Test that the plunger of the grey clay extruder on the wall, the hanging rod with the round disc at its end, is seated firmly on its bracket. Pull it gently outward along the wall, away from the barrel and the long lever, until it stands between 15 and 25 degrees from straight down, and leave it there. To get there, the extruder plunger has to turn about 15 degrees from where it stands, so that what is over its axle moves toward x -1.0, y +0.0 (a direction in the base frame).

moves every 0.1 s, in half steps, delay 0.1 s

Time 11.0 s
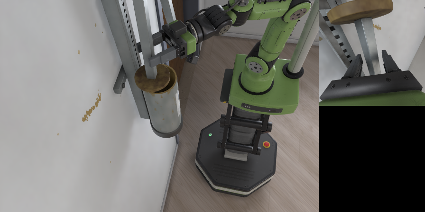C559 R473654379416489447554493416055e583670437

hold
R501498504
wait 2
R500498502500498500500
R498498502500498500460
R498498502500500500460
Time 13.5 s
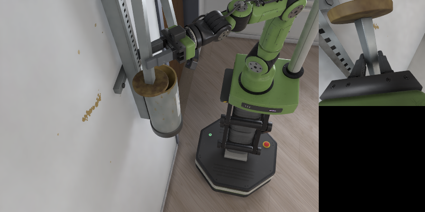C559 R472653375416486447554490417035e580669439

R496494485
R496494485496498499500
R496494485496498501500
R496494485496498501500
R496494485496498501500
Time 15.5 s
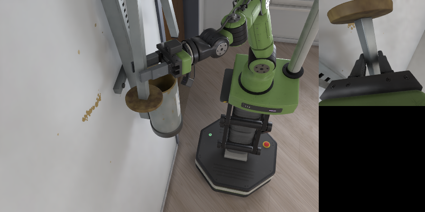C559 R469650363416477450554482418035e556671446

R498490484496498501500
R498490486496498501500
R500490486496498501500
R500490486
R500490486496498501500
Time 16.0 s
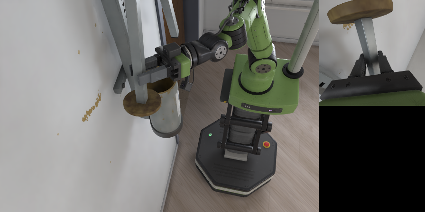C559 R468649360417475451554480419035e553673443

R500492486
R500492486496498501500
R500492486
R498492486496498501500
R498490486
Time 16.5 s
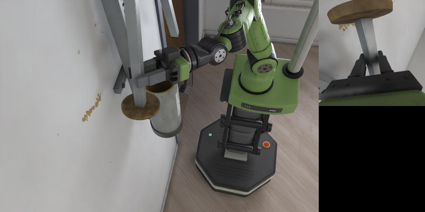C559 R468648357417473451554478419035e550674441

R498490486496498501500
R498492486
R498492488498498502500
R497492490498498502500
R499494492
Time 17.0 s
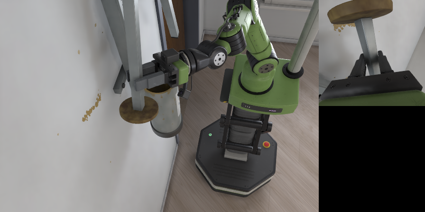C559 R467646355417472452555476420035e547675438

hold
hold
R500498500500500500500
hold
hold
hold
R500498502
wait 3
R500498502500500500531
hold
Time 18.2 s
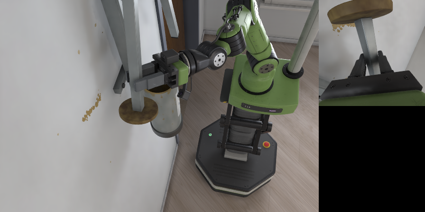C559 R467646354417471452555475420035e547675438

hold
hold
hold
hold
hold
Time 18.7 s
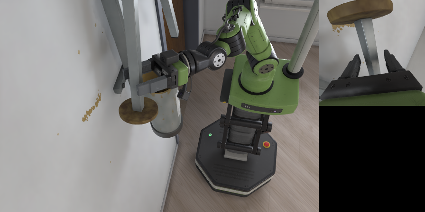C559 R467646354417471452555475420066e547675438

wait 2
R511498506500498500504
R523500511500498502511
R530502516
R534504521500500500518
R535508523
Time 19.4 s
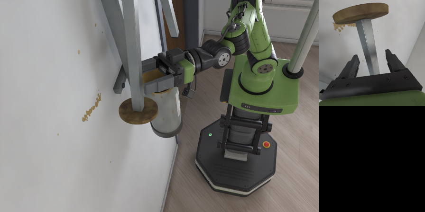C559 R471647356418471451556476420081e551674440

R539510525500500500510
R543508528
R545508528
R545510526
R543514524
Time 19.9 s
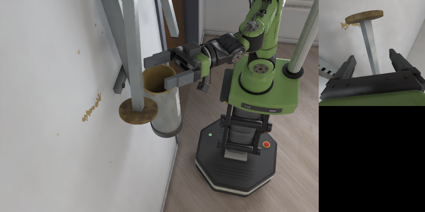C559 R482650362418470451556476421094e568669444

R543514524e609512468
R541508526e585514485
R535506529e565512496
R531506526e550510503
R527506522e540508503
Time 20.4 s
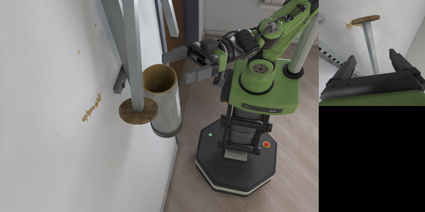C559 R493653368418471451556476420094e594671438

R522506517e532508504
R513502512e518506502
hold
hold
hold
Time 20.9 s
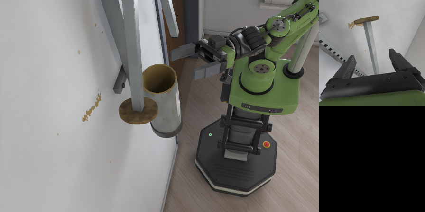C559 R497654370418471451556476420094e601673438

hold
hold
hold
hold
hold
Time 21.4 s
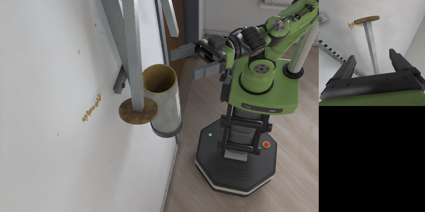C559 R497654370418471451555476420094e601673438

hold
hold
hold
hold
hold
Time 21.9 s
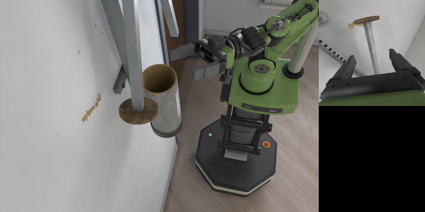C559 R497654370418471451555476420094e601673438

done
